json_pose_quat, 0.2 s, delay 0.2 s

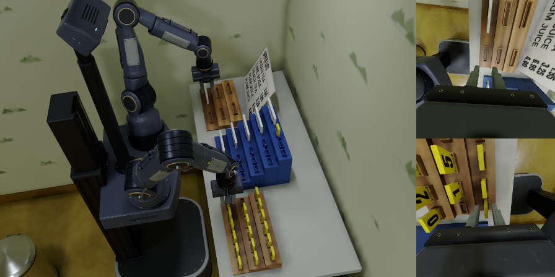R 347 -218 54, 0 0 -100, -100 -1 0, 28. L 344 269 183, 0 0 -100, 100 0 0, 28. Base. Camera 267 -1039 1370, 3 66 -75, 99 -13 -8
{"right": {"position": [0.347, -0.218, 0.054], "rotation": [0.000, -0.709, 0.705, 0.000], "gripper": 0.028}, "left": {"position": [0.344, 0.269, 0.183], "rotation": [0.001, -0.707, -0.707, 0.001], "gripper": 0.028}, "base": [0.000, 0.000, 0.000]}

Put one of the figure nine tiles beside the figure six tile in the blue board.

{"right": {"position": [0.346, -0.218, 0.048], "rotation": [0.001, -0.709, 0.705, -0.001]}}
